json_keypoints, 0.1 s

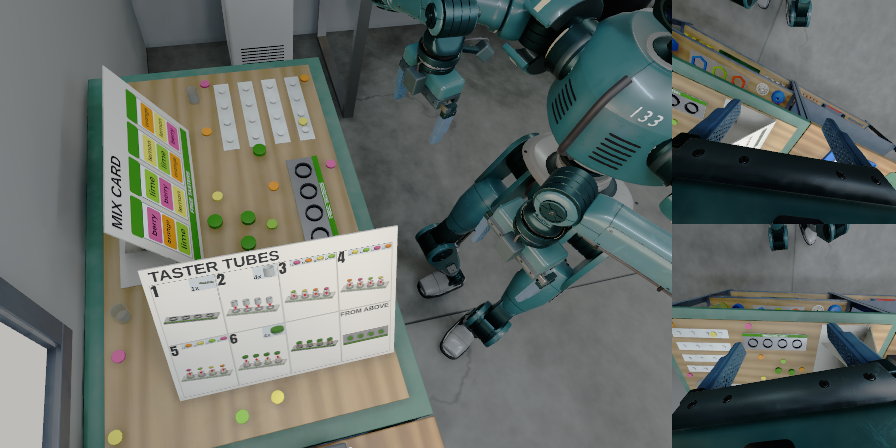R 378 -176 319, 0 0 -100, 0 100 0, 110. L 396 129 266, 0 0 -100, 0 100 0, 110. Base. Camera 849 254 945, -31 -40 -86, -87 48 9
{"right": {"points": [377.4, -175.7, 439.4, 377.5, -240.6, 319.3, 377.5, -110.6, 319.5]}, "left": {"points": [395.5, 128.6, 385.7, 395.6, 193.6, 265.7, 395.8, 63.6, 265.7]}, "base": [0.0, 0.0, 0.000]}

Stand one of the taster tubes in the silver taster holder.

{"right": {"points": [378.0, -175.1, 439.2, 378.1, -240.0, 319.2, 378.1, -110.0, 319.3]}, "left": {"points": [396.2, 129.2, 385.3, 396.2, 194.1, 265.3, 396.4, 64.1, 265.4]}, "base": [29.2, -9.9, 0.117]}
